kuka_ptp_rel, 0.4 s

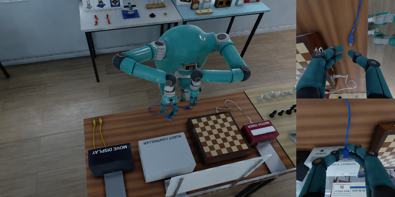R joints 126 90 -87 121 90 -77 -29, 516 -268 149, 32 -2 -95, 3 100 -1, 7, tips 0 -12 145, 12 11 146, -12 13 147. L joints 118 27 -69 100 89 -99 84, 413 -73 93, 6 5 -100, -97 25 -4, 11, tips 0 14 145, 12 -13 146, -12 -13 146. Torso joints 365. Base. Camera 1158 -575 1178, -60 16 -78, 23 97 2

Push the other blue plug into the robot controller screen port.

R: GRIP(0.0)
L: PTP_REL {A1 -0.31, A2 -0.51, A3 -0.32, A4 -0.42, A5 -0.17, A6 0.12, A7 0.25}
L: GRIP(10.8)
